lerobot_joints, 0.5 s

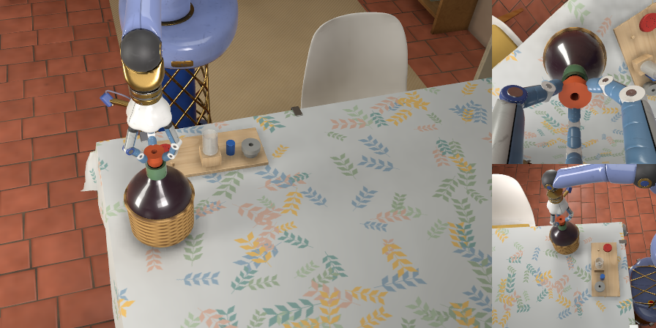R joints 2 49 -2 62 2 68 -129, 654 -33 248, 0 0 -100, -57 82 0, 36, tips 0 -24 145, 23 13 145, -23 14 145. Torso joints 588. Camera 1500 37 1084, -69 10 -72, 11 99 3
{"j1.pos": 2.1, "j2.pos": 49.4, "j3.pos": -2.2, "j4.pos": 62.2, "j5.pos": 1.8, "j6.pos": 68.2, "j7.pos": -129.0, "grip.pos": 25, "thumb_x.pos": 0.0, "thumb_y.pos": -24.2, "thumb_z.pos": 145.0, "index_x.pos": 22.7, "index_y.pos": 13.4, "index_z.pos": 145.1, "middle_x.pos": -22.9, "middle_y.pos": 13.7, "middle_z.pos": 145.4, "t1.pos": 587.5}

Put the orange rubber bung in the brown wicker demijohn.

{"j1.pos": 2.1, "j2.pos": 50.0, "j3.pos": -2.1, "j4.pos": 62.8, "j5.pos": 1.8, "j6.pos": 67.0, "j7.pos": -129.0, "grip.pos": 15, "thumb_x.pos": 0.0, "thumb_y.pos": 1.8, "thumb_z.pos": 131.0, "index_x.pos": -11.3, "index_y.pos": -5.6, "index_z.pos": 122.1, "middle_x.pos": 13.1, "middle_y.pos": -5.2, "middle_z.pos": 120.5, "t1.pos": 587.5}
